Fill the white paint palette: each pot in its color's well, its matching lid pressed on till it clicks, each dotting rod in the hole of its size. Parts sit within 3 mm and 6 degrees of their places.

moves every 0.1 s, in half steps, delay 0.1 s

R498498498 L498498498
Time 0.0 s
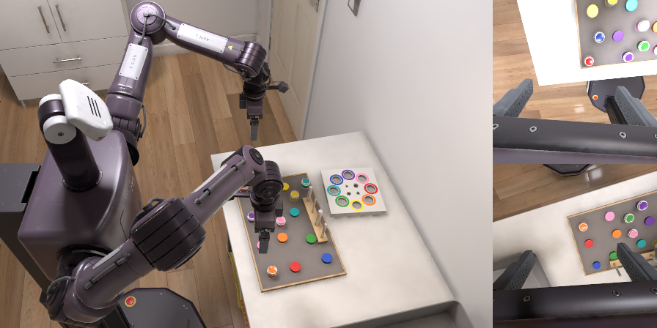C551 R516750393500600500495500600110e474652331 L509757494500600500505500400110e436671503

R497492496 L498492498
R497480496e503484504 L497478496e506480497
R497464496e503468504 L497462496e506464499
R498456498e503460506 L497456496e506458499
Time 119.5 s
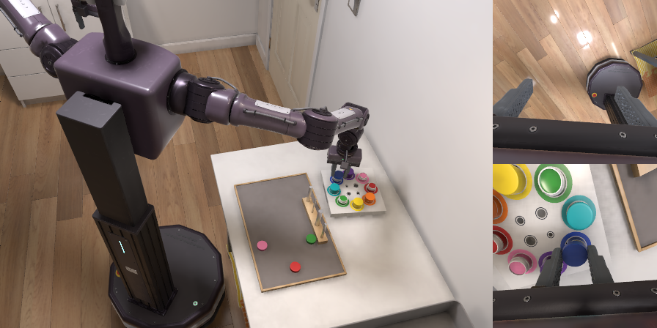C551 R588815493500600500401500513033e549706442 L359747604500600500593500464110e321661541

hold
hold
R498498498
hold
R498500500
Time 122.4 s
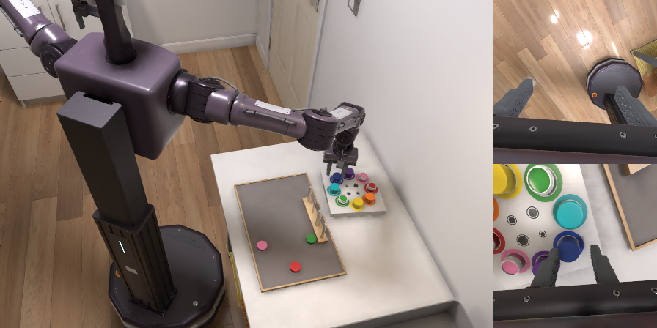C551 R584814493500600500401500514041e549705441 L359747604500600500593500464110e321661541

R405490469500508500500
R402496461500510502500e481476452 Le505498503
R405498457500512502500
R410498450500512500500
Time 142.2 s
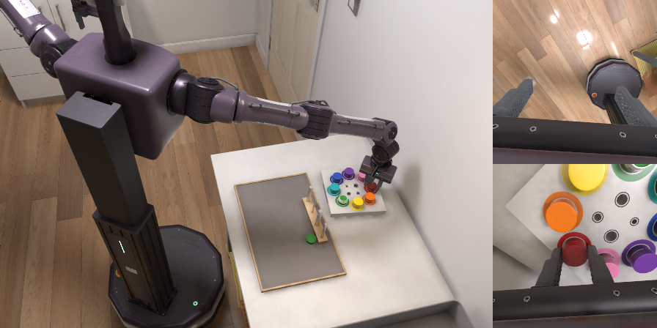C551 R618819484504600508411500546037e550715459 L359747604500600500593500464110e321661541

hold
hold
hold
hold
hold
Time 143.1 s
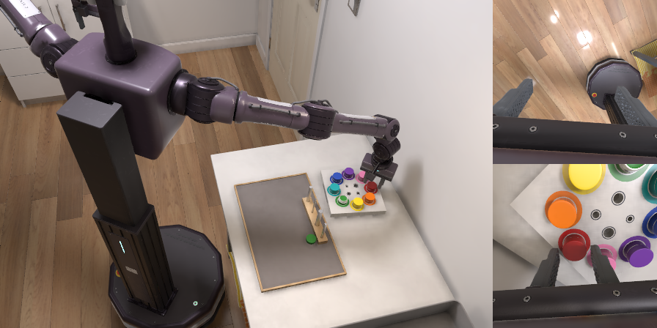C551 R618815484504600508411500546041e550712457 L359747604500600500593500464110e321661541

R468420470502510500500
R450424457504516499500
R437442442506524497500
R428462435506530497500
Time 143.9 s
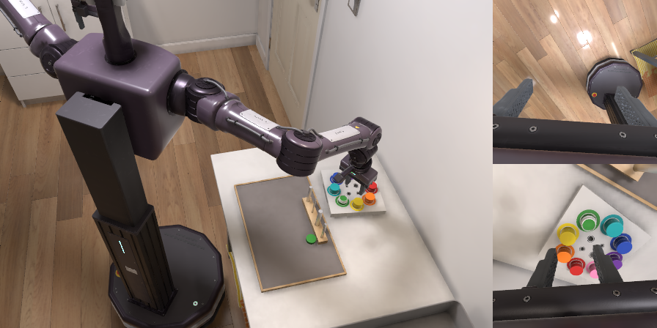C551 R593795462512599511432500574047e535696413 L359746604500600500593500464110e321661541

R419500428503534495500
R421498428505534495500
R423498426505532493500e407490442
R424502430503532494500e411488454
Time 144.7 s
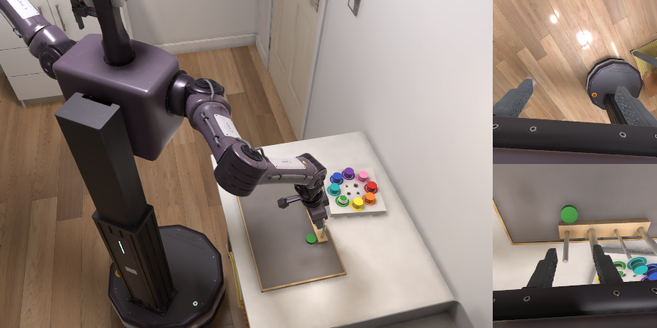C551 R561802433525597507473500596047e502685391 L358747604500600500593500464110e321661541

R493578491500502500500e574500538
R499564494e559514530
R499544496e539520521
R498526498e519518509
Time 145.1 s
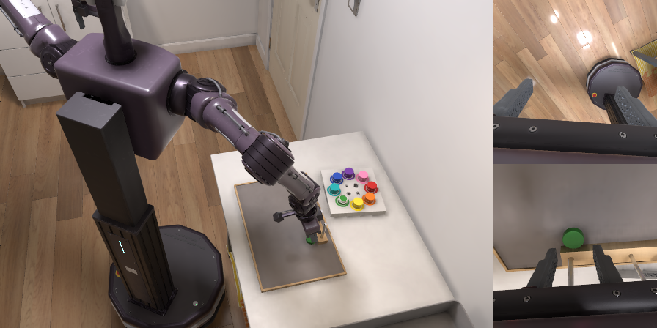C551 R560818432525597507474500597047e516685398 L359747604500600500593500464110e321661541

R498512498
hold
hold
hold
hold
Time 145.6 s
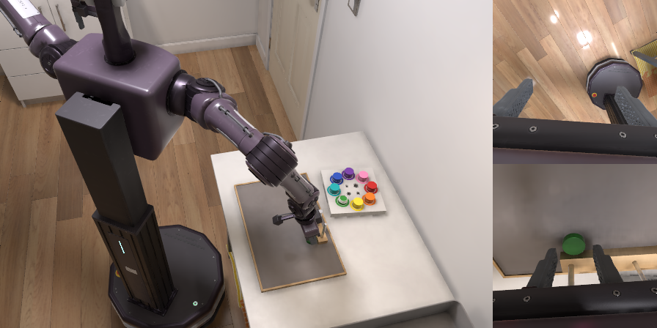C551 R560820432525597507474500597047e518687399 L359747604500600500593500464110e321661541

hold
R498500498
hold
hold
R500500500
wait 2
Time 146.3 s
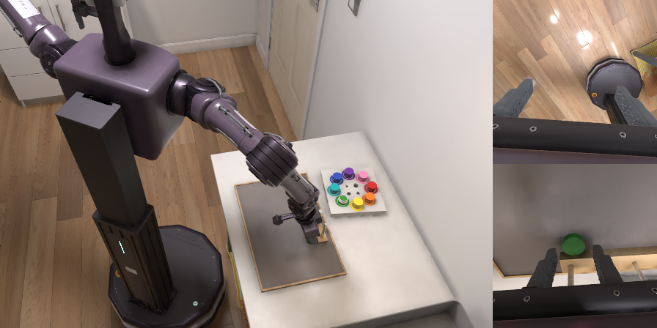C551 R560820432525597507474500597047e518687399 L359747604500600500593500464110e321661541

R499514496
R499528494500500500477
R501526496
R502516498
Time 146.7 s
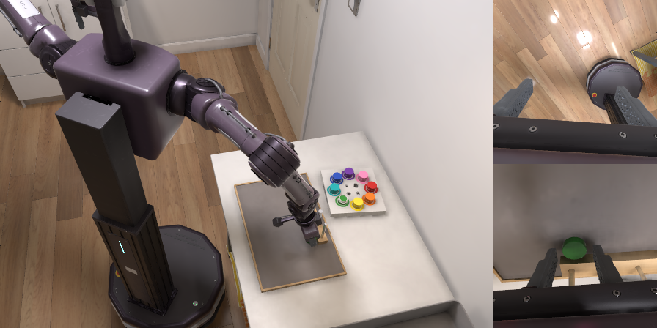C551 R560824432525597507474500597047e520689400 L359747604500600500593500464110e321661541

hold
hold
hold
hold
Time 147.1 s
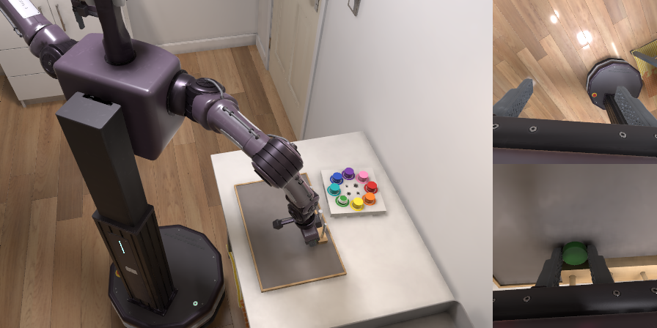C551 R560826432525597507474500597033e521691401 L359747604500600500593500464110e321661541

hold
hold
R498486498
R498468498
R494448501
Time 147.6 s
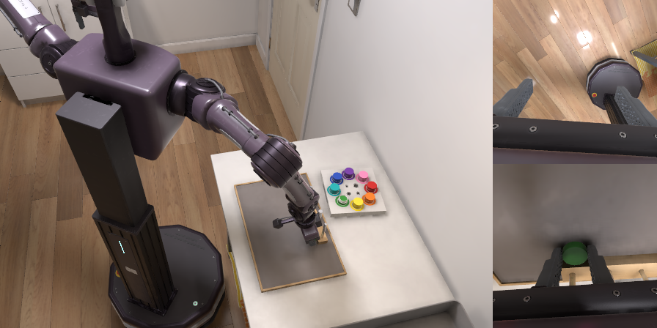C551 R560825432525597507474500597033e521690400 L359747604500600500593500464110e321661541

R493430507
R493416519500502500500
R492410531500504500500
R495420549500508500500
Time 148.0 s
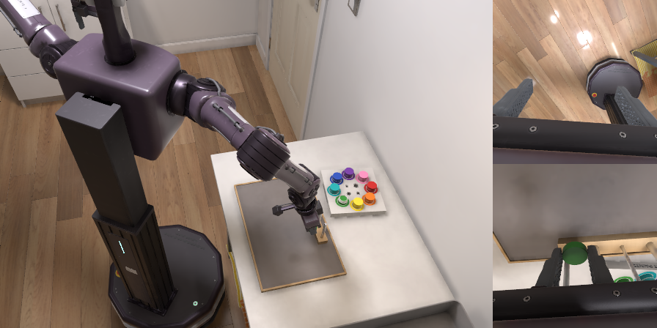C551 R559808435525597506475500597033e513680398 L359747604500600500593500464110e321661541

R503434564500512500500e496490501
R527460575500518500500
R552482580502522500500
R570496571500524500500
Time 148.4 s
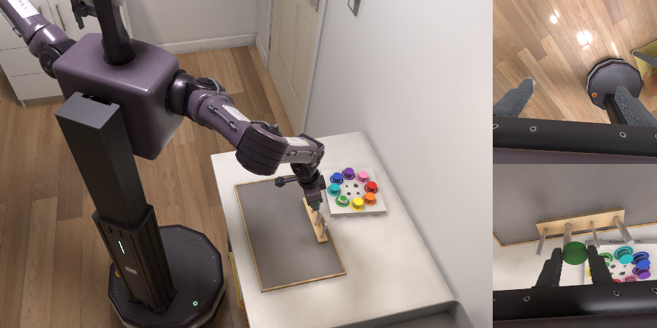C551 R562795449526597504486500599033e513677398 L358747604500600500593500464110e321661541

R581502557500524500500
R584512549500522500500
R581524543500522500500
R566542539500518500500
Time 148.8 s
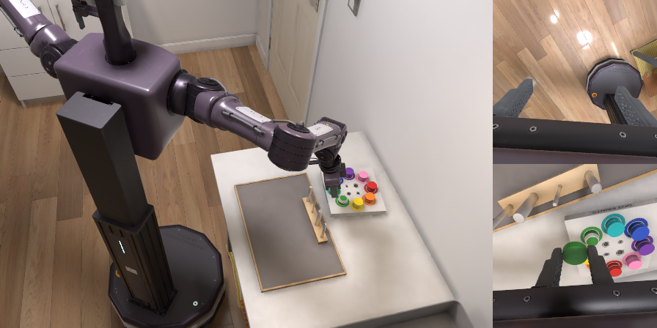C551 R580798462525597499504500600033e529686409 L359747604500600500593500464110e321661541

R549556534500514498500
R527560522
R512556511502502498500
R503542504
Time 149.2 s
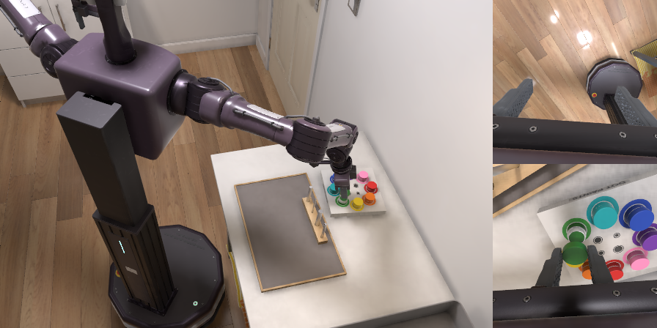C551 R590810469525597496513500599033e540694422 L359747604500600500593500464110e321661541

R498526500
R495512497500500500500
hold
hold
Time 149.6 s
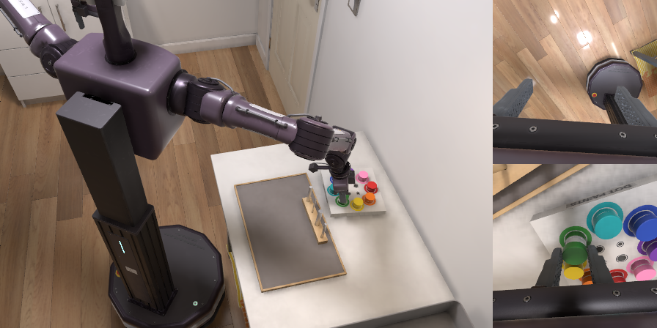C551 R590815469526597497513500599033e543696425 L359747604500600500593500464110e321661541

hold
hold
hold
R500496500
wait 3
R498500500
R498504500
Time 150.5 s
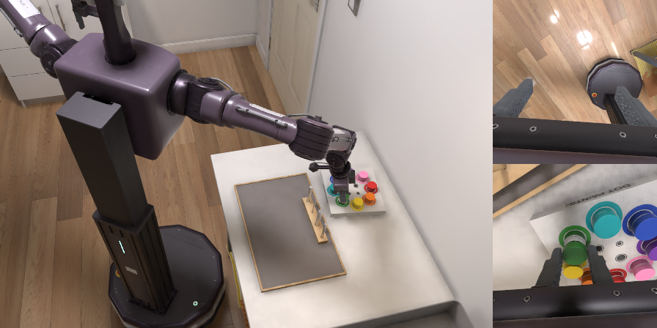C551 R590815469525597497513500599033e543696425 L359747604500600500593500464110e321661541

R498506498
R498506498
R498508498
R500508498
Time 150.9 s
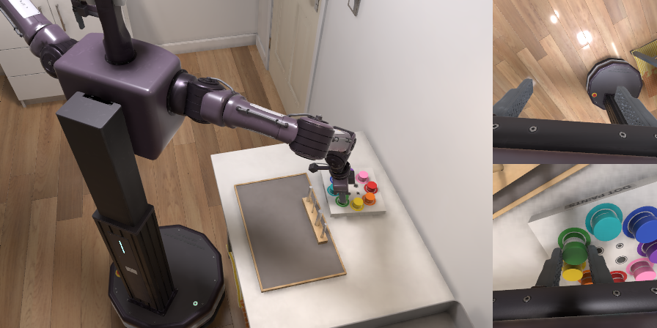C551 R590816469525597497513500599033e543697426 L359747604500600500593500464110e321661541

R498508500
R498508500
R498506498
R498508498
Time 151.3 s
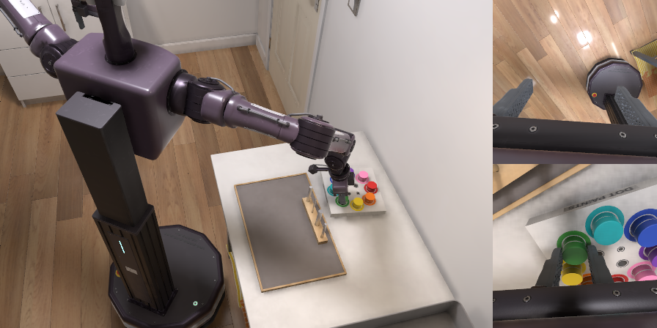C551 R590818470526597497513500599033e544698427 L359747604500600500593500464110e321661541

R498510498
hold
R498508498500500502514
R498504498500500502508
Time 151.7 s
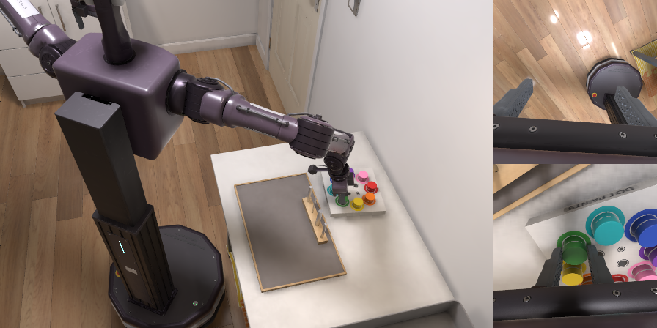C551 R590819469526596497513500599033e544698428 L358747604500600500593500464110e321661541

R498502498
hold
hold
hold
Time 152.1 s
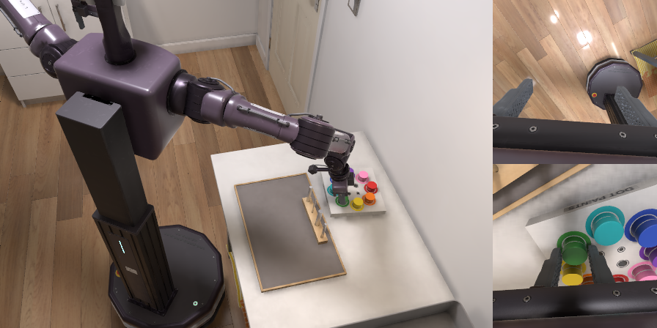C551 R590819470526597497513500599042e544698428 L359747604500600500593500464110e321661541

hold
hold
hold
R497484496
R493468491500498502500
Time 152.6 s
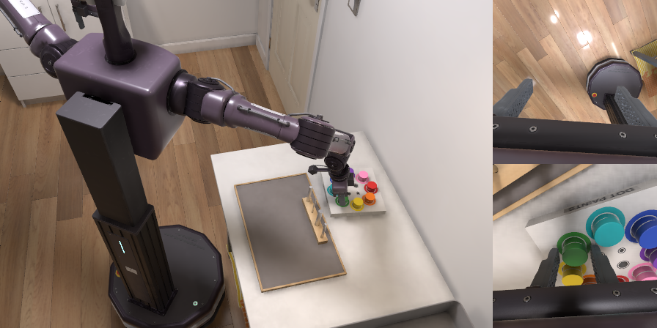C551 R590819469525597497513500599041e544698428 L359747604500600500593500464110e321661541

R481454478501492506500
R467444464501488508487e468476448
R452444448500480514500
R441450440501474520500
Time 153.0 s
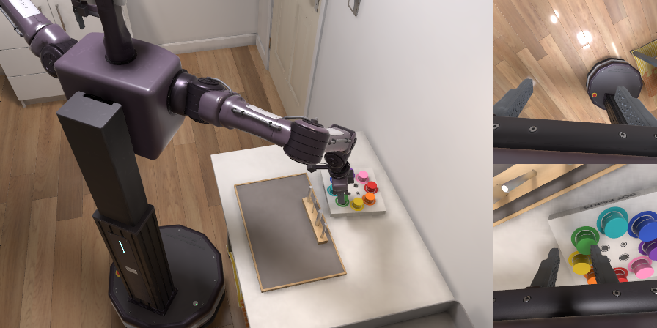C551 R585808464521598499506500600041e539693419 L359747604500600500593500464110e321661541

R437456436499472520500
R439464438499474520500
R446472443497478519500
R455482452496482515500
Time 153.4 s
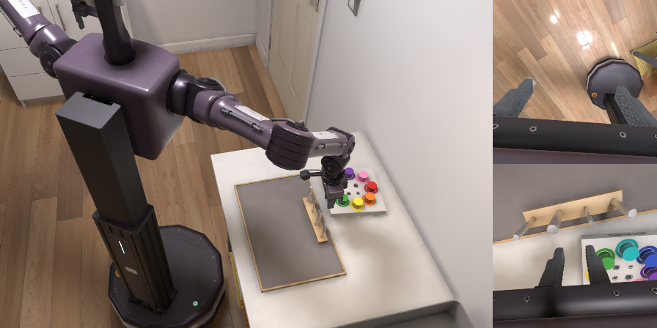C551 R572799450506600501486500599028e528684408 L359747604500600500593500464110e321661541

R471496468499488508500
R483508482501494504500
R493508491
R497504496
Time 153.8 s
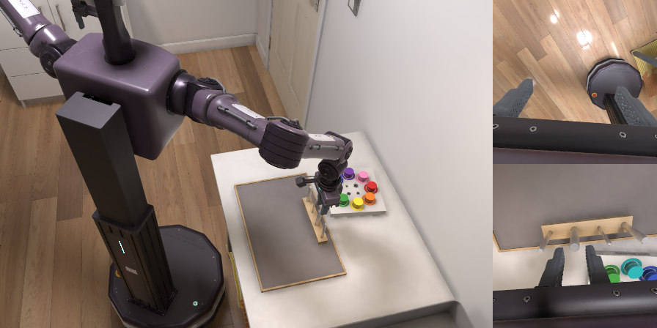C551 R566799444500600500478500598028e524680406 L359747604500600500593500464110e321661541

hold
hold
R498524500
R496548501500500500479
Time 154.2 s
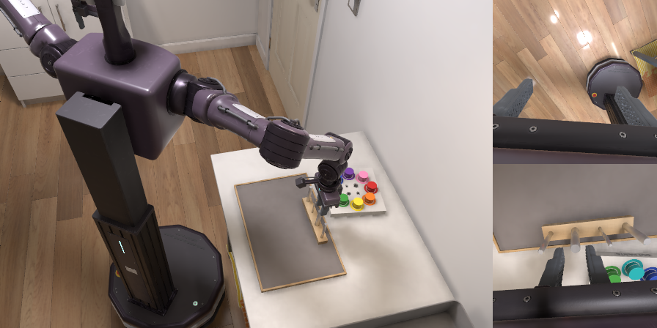C551 R566800444500600500478500598028e525681406 L359747604500600500593500464110e321661541

R498540498
R499520496
R498506498
hold
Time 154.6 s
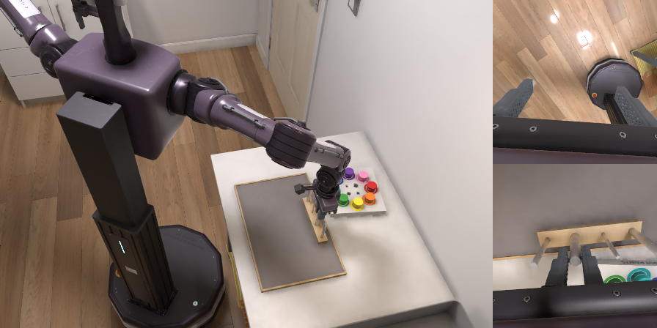C551 R566808444500600500478500598015e528684408 L359747604500600500593500464110e321661541

hold
hold
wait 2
R498486498
R496470501e486496488
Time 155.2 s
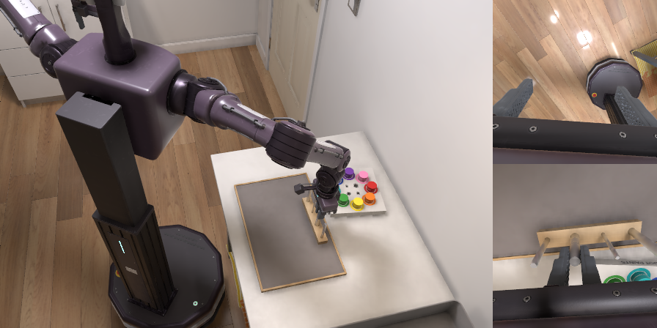C551 R566808444500600500478500598014e528684409 L359747604500600500593500464110e321661541

R496448501
R505436505
R526450527
R550472554
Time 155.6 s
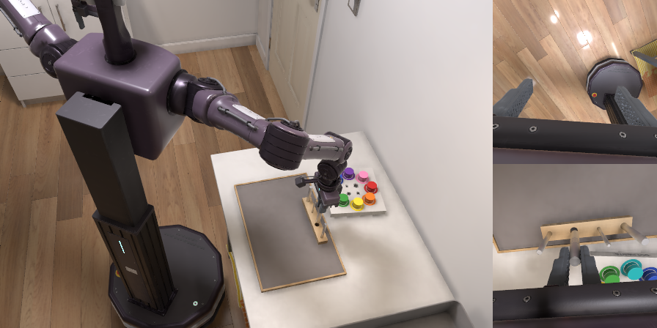C551 R566798445500600500478500598014e524681405 L359747604500600500593500464110e321661541

R564488570
R569496575
R567498573
R564498570
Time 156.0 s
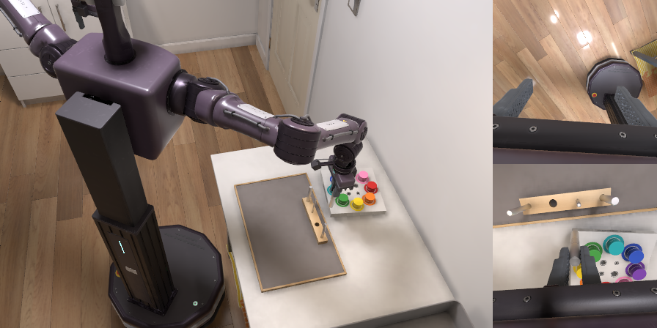C551 R580794459500600500478500598014e534686414 L359747604500600500593500464110e321661541

R564496570
R567496571
R562502570
R556510565
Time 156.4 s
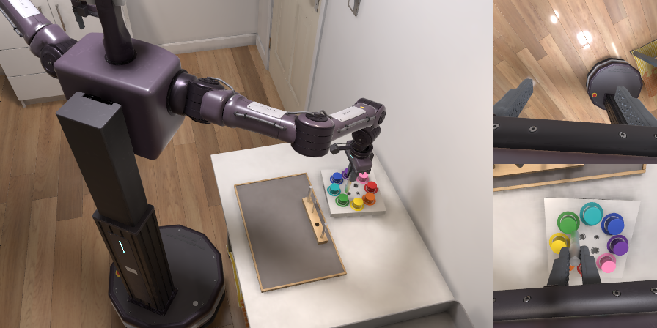C551 R595793475500600500478500598014e544696429 L359747604500600500593500464110e321661541

R543522549
R526530531
R512528512
R502522502
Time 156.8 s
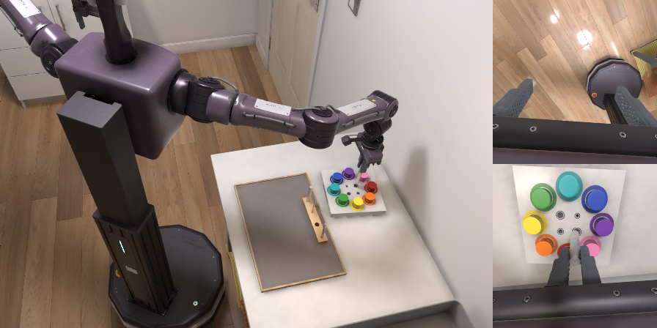C551 R605799487499600500478500598014e549705444 L359747604500600500593500464110e321661541

R498510498
hold
R498498498
hold
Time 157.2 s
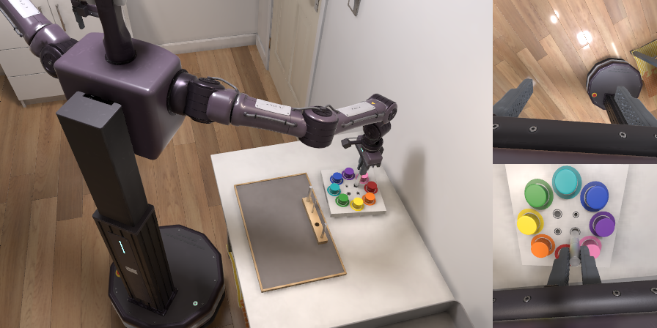C551 R605802487500600500478500598014e549707446 L359747604500600500593500464110e321661541

hold
R496498499
R494500499
R494504499
R496506499
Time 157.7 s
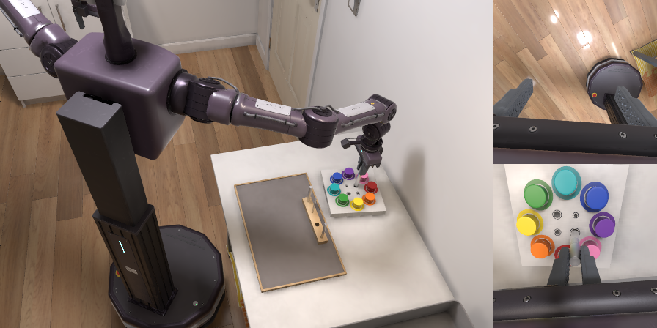C551 R605802487500600500478500598014e549707446 L359747604500600500593500464110e321661541

R496506501
R496508499
R496508499
R496508499
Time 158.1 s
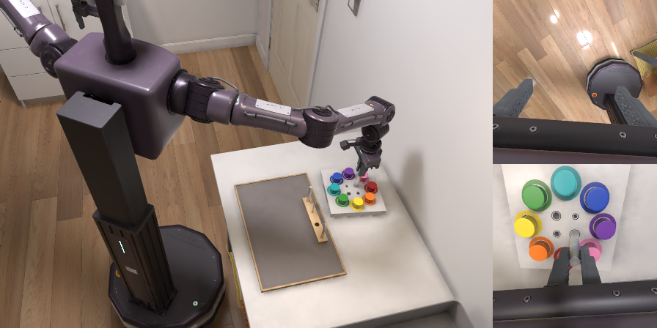C551 R605805487500600500478500598014e549707446 L359747604500600500593500464110e321661541

R496506499
R498506498
R496508499
R496508501500500500514
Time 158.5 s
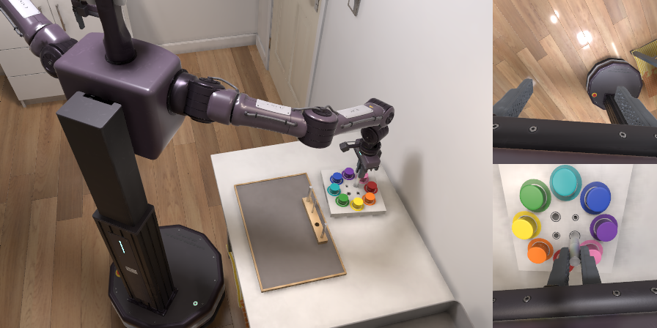C551 R605807487500600500478500598014e549708447 L359747604500600500593500464110e321661541

R496504501500500500508
hold
R496496499
hold
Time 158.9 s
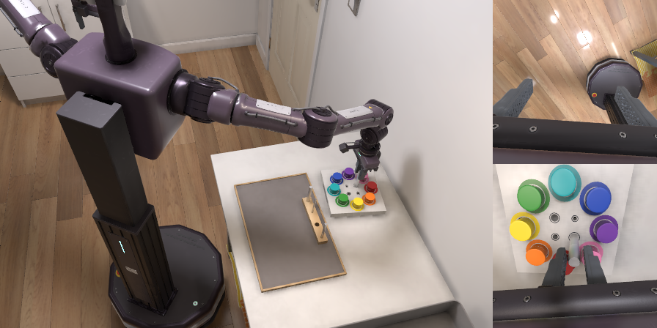C551 R605808487500600500478500598022e549709447 L359747604500600500593500464110e321661541

hold
hold
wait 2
R498484498
R497466496
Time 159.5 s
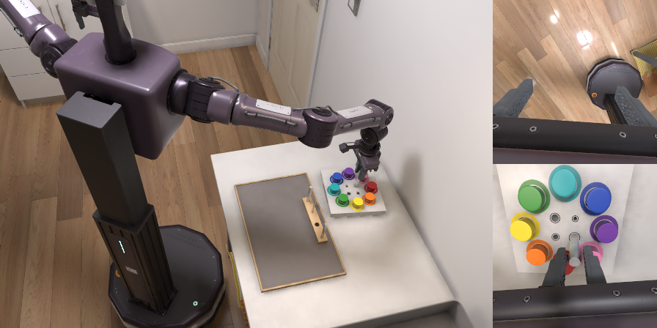C551 R605807487500600500478500598022e549709447 L359747604500600500593500464110e321661541

R493446491
R485434480500500500506
R467448452
R449470426
